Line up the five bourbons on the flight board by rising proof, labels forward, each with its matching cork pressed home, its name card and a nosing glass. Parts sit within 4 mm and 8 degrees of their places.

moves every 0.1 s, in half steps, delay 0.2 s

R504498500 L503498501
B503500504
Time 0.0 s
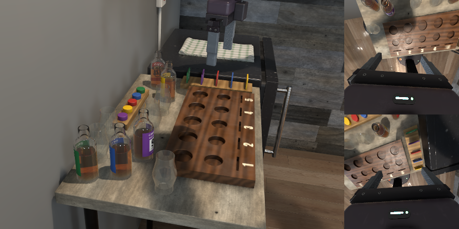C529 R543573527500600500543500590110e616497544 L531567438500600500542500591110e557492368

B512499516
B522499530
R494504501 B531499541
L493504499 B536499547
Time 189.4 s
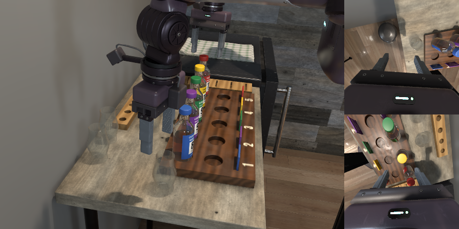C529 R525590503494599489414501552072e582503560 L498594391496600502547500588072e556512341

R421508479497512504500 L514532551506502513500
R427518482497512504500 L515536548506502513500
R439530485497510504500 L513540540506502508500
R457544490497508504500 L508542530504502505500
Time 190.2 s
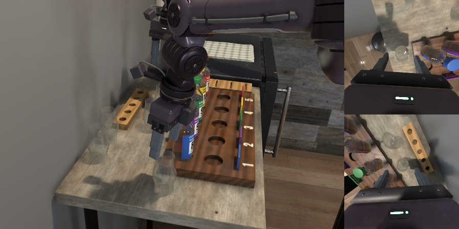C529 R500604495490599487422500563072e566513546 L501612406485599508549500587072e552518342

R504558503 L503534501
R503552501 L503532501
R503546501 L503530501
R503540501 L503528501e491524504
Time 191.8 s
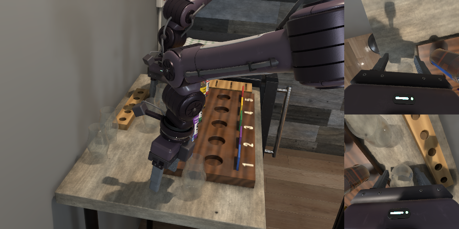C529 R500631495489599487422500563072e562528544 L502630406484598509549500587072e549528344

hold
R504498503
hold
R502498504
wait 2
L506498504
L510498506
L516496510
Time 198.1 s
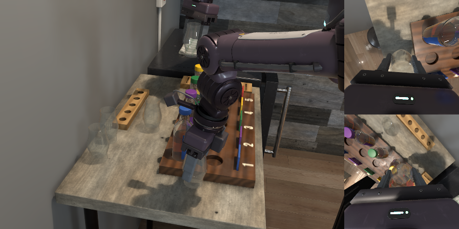C529 R526584506485598491448500585056e588503564 L518620403484598508548500588056e559527335

R582502531499528498500e563498529 L513480518
R578502529500528500500 L516488523
R566512526500524500500 L520494528
R552524519499518498500 L523498529
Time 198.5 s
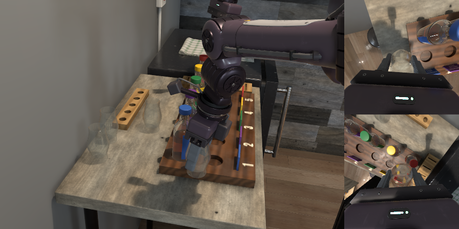C529 R545585513483598495471500596056e603505572 L521616408484598508548500588056e558525336

R537538516501514497500 L522500532
R523548511502508499500 L520500532e473490527
R512556505 L520500532e472488529
R505560502500502500500 L522498532
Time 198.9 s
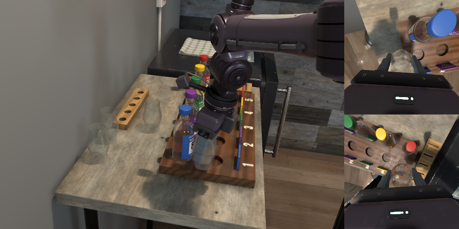C529 R552593516483599496479500598056e608511576 L525616414484598508548501588056e552524341

R504562498 L521498530
R502562499 L521498530
R502556499 L521498530
R504552500 L520502528
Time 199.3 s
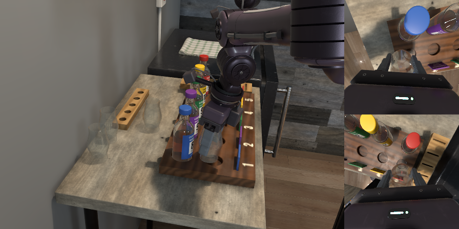C529 R552609517484599497480500598056e604516576 L529616422484598508548501588056e547523347

R504542498e488532503 L517508521
R504532498 L511514514
R502528499 L508516507
R501528497 L505516502
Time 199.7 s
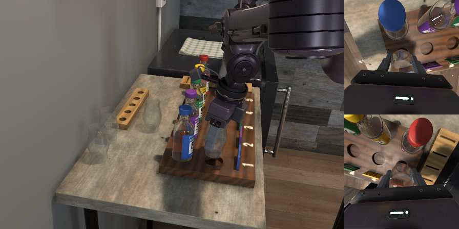C529 R552617517484599497480500598056e602522576 L532618426484598508548501588056e543523352

R502522495 L503512501
R501514497 L502506499
R502506499 L502502499
hold
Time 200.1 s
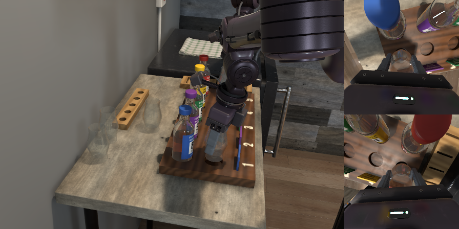C529 R552622516483599497480500598056e600524576 L532621427485598508548500587056e542525353

L504498498
hold
hold
hold
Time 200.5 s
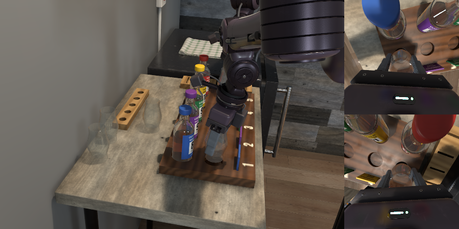C529 R552623516483599497480500598056e600524576 L532622427484598508548500588056e542525353

hold
hold
R501498497 L501498497
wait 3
R500500500 L500502500
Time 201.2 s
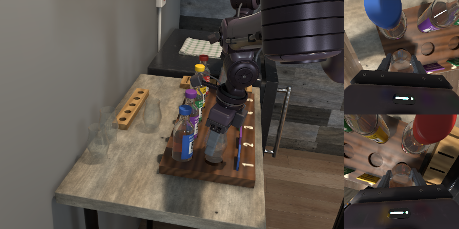C529 R552623516483599497480500598056e599524576 L532622426485598508548500588056e542525352

R500502500 L500504500
R502502499 L500506500
R502502499 L500506500
R502504499 L503506501
R502506499 L503506501
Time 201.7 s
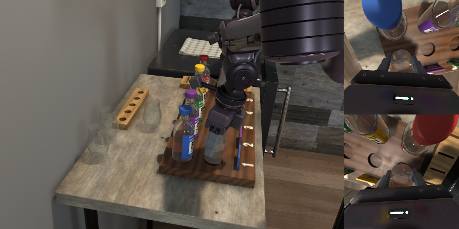C529 R552623516483599497480500598056e599525576 L532623427485598508548500588056e541526353

R502506499 L503506501
R502506499 L502508499
R502508499 L502508499
R502508499 L504508498
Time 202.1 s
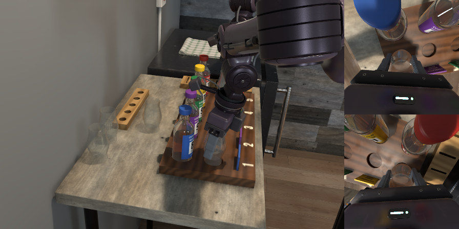C529 R552625516483599497480500598056e599525576 L532625427485598508548500587056e541527353

R503506501 L503506496
L501504497
R502500499
hold
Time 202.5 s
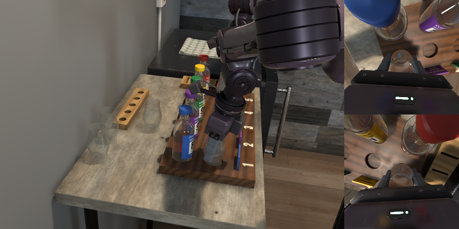C529 R552627516484599497480500598056e598526576 L532627427485598508548500587056e541528353

hold
hold
R502500499 L504500500
R502502499
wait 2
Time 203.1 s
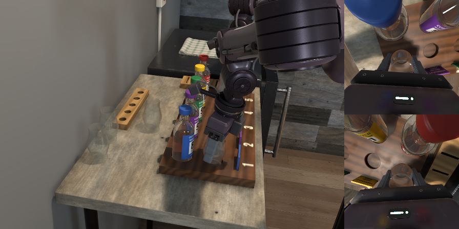C529 R551627516483599497480500598056e598526576 L532627427484598508548501588056e541528354

hold
R504502500500500500516 L502502499500500500516
hold
hold
hold
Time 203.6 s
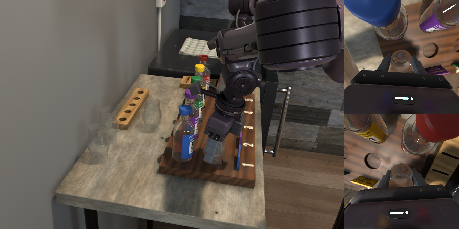C529 R552627516483598496480500598056e598527576 L532627427484598508548500587069e541528354

hold
R502500499
hold
hold
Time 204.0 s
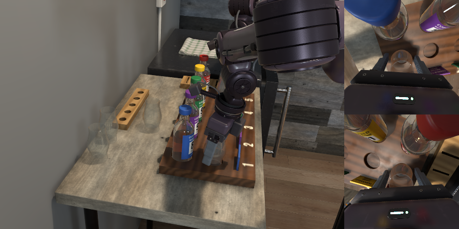C529 R552628516483599496480500598072e598527576 L532627427484598508548500587072e541528354

L502498499
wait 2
R502492499 L502492499
R502484499 L502484499
R502470499 L502472499
R502458499 L502460499e504476498
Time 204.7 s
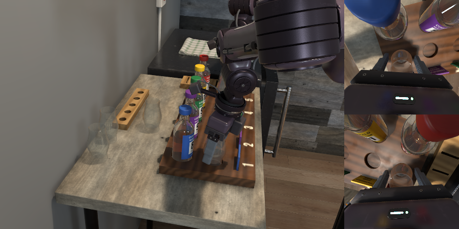C529 R552626516483599496480500598072e599526576 L532626427484598508548500588072e541527353

R502450499 L503450501e504470500
R502442499e511474499 L504442503
R501432497e511470499 L504434503
R503424496e513470498 L502426499
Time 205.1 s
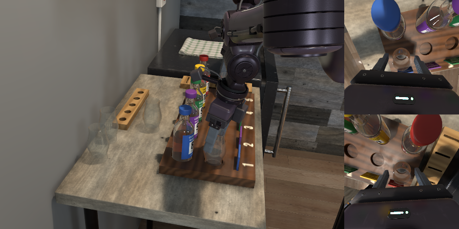C529 R552616516483598496480500598072e602522576 L532615427484598508548500588072e543521352

R502420495e510470497 L501422497
R498422492500498500500e506470495 L499424498e516454497
R488434488500494500500 L487432502e517444503
R474450484500492500500e478462482 L472446502e515448508
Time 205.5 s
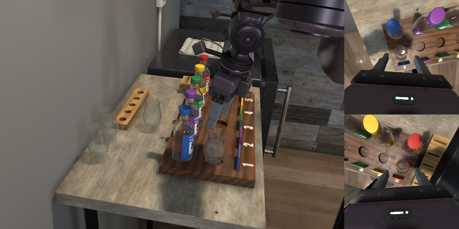C529 R551598515483598496479500598072e605515576 L532598427484598508548500588072e547513350

R459464471500488500500e459454471 L451462504e508466512
R448474461500482500500e444460463 L436476505500498500500e496486515
R441484451500480500500e435470458 L425490506e487496520
R436494447500478500500 L419498506501498502500e481500525
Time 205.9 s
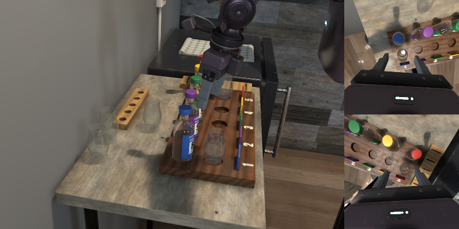C529 R543590509484598495470500595072e597506571 L522589428484598508548501588072e548505352

R434498447500476500500 L419500508e480500528
R433498448500478500500 L422500509501498502500e478500533
R435498449500478500500 L420500510501496502500e477502536
R433498448499478503500 L419498508e476502538
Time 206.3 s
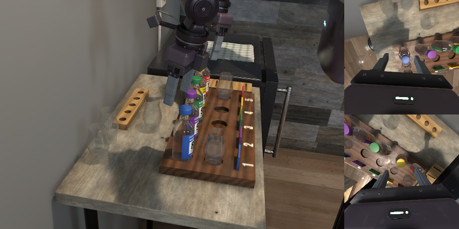C529 R528589497486599492454500589072e582502559 L503589430484598508547500588072e544505358

R433500448499478503500 L419498508501498502500e478502542
R433498450499476503500 L420496510502498504500e478502546
R434498452500476500500e449512440 L420496510500496504500e475504550
R433498450500478500500e451514435 L418496509e471514554
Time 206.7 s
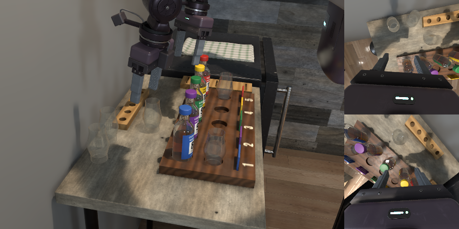C529 R510589484487599489437500578072e571502547 L482589432483598508544500590072e540505366

R439506452498480501500e456512432 L420504510501498502500
R448516457499482503500 L428516508501498502500
R458528465501484502500 L443528506
R470540475501488502500 L460540504
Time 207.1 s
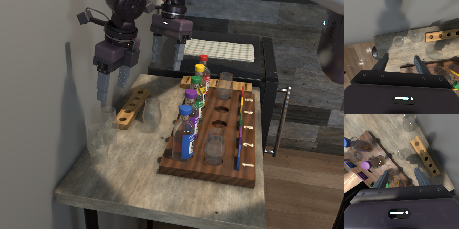C529 R497592474489599487426500567072e561504532 L464592433482598508543500590072e534508378

R481552485499492503500 L477552502
R489558492 L492556502
R496552497 L501552502501498502500
R502542499500500500500 L504542500
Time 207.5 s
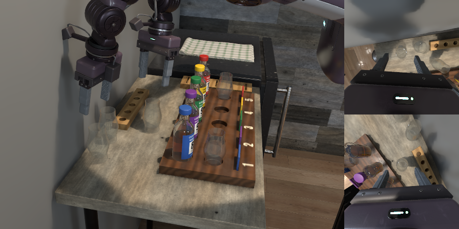C529 R493602470489599487423500563072e557511526 L459602433482598508543500590072e531515383

R504528500 L504528500
R505518502 L504516500
hold
L505500502
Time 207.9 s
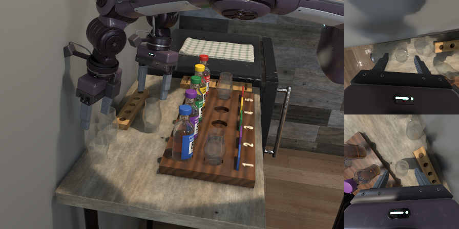C529 R493610470489599487423500563072e555515525 L459609433481598509542500591072e530519383

hold
hold
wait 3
R504498503
L505496502
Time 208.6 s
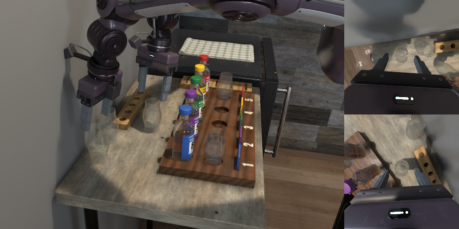C529 R493610470489599487423500563072e555515525 L460610433481598509542500591072e530519383

R504500503
hold
L503498501
L503500501
R503504501 L504504503
R503510501 L504510503
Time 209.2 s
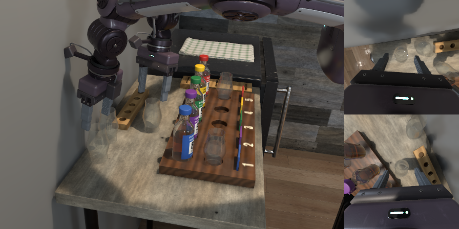C529 R493610470489599487423500563072e555515525 L460610433481598509542500591072e530519383

R503520501 L503522501
R503530501e494516487 L501532502e494516521
R502538499 L501538502
R501542497 L501540502
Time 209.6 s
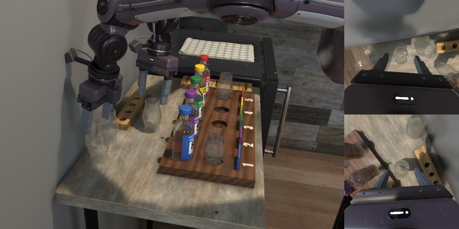C529 R493615470489599487423500563072e555518524 L460615434481598509542500591072e529521384

R502544499 L503542501
R503540501 L504542500
R503536501 L504538498
R504532500 L504532498
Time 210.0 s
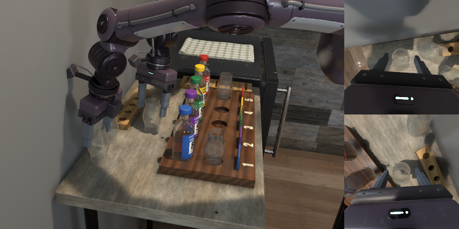C529 R492625470489599487423500563072e553523523 L459625434481598509542500591072e528527386

R504524500 L503522501
R504514500 L503512501
R503504501 L504504500
hold
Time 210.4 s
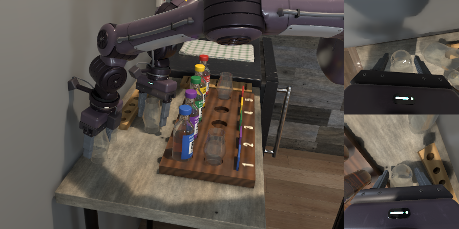C529 R492630470489599487423500563072e553527522 L459630434481598509542500591072e528530387

hold
hold
R504500503500500500497 L503498501500500500497
hold
R503498501
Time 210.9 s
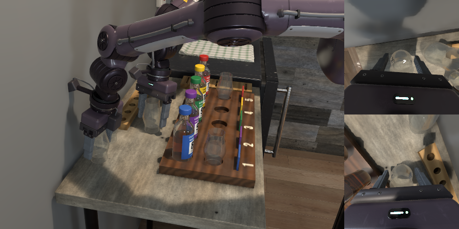C529 R493630470489599487423500563072e553527522 L459630434481598509542500591072e528530387

hold
R503498501500500500497 L504498500498500501497
hold
R503498501500500500497 L503496501500500500497
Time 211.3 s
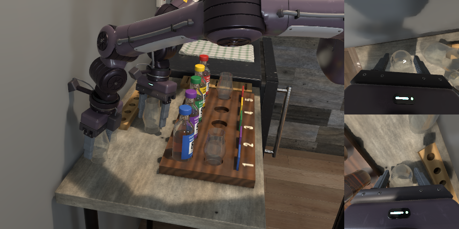C529 R492630470489599487423500563066e553527522 L459630434481598508542501591066e528530387

hold
R504498500498500501497 L503498501500500500497
hold
R504500503500500500497 L505498502500500500497
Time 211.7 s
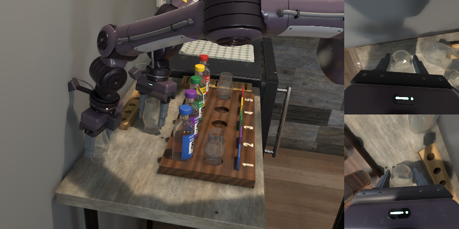C529 R493630470489598486423500563060e553527522 L459630434481598508542500591060e528530387

hold
R503498501500500500497 L503498501500500500497
hold
R503498501500500500497 L504498500500500500497
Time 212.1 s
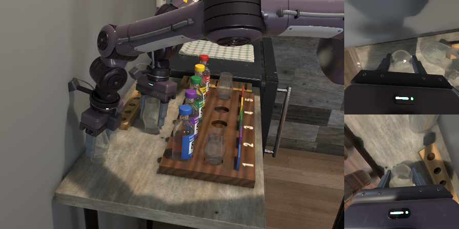C529 R493631470490599486423500563056e553528522 L459630434481598508542500591054e528530387

hold
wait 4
R504492503 L503492501
R504486503 L503482501
R503474501 L503468501500500500497
